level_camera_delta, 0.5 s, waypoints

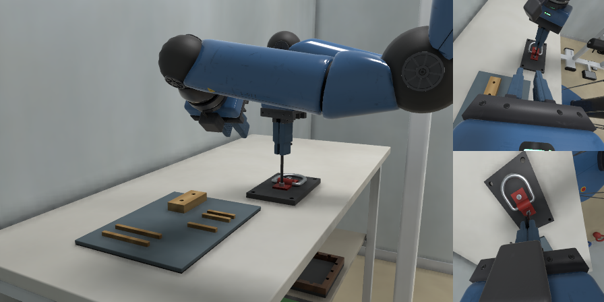R 127 212 953, 1 100 0, 68 -1 -73, 5. L 17 138 801, 35 57 74, 90 0 -43, 24. Camera 1159, 0 22 98, 100 0 0

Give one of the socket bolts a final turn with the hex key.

R499499500501516500495 L500500500500500501500
